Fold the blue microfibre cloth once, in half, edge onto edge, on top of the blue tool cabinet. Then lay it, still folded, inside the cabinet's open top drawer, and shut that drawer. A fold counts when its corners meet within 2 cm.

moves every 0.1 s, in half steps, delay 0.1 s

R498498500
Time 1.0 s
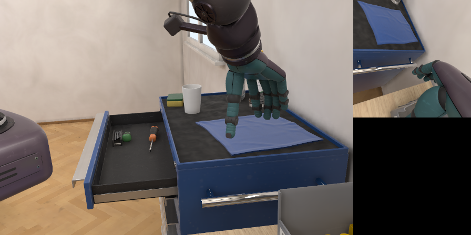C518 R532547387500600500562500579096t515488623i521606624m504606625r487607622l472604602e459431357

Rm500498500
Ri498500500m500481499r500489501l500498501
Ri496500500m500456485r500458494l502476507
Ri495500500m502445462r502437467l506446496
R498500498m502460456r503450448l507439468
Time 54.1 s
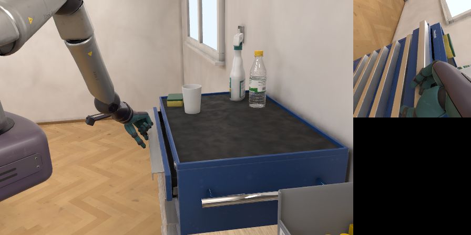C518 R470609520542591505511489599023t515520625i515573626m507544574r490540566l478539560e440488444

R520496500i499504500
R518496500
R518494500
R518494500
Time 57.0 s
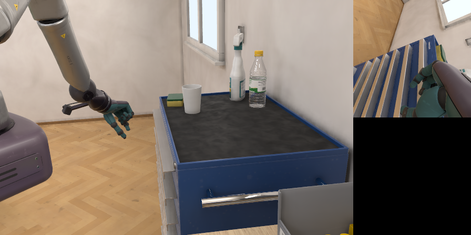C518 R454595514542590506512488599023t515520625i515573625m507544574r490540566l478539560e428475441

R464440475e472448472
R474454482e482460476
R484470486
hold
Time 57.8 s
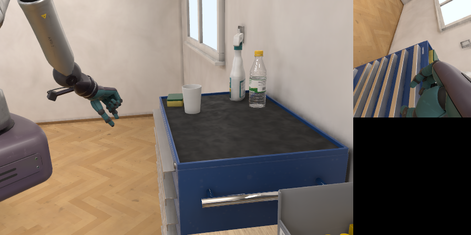C518 R447584510542591505512489599023t515520625i515573625m507544574r490540566l478539560e422463435

hold
hold
hold
hold
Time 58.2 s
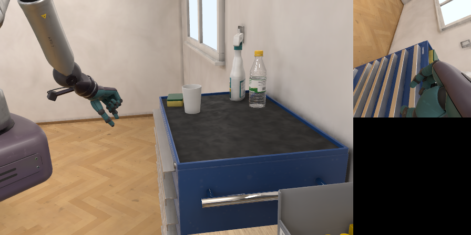C518 R447584510542591505512489599023t515520625i515573625m507544574r490540566l478539560e422463435

hold
hold
hold
hold
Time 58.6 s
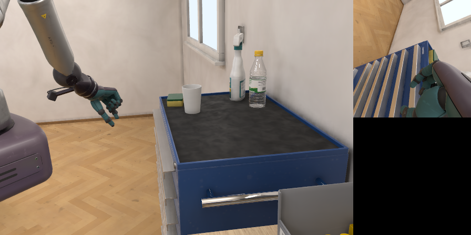C518 R447584510542591505512489599023t515520625i515573625m507544574r490540566l478539560e422463435

done
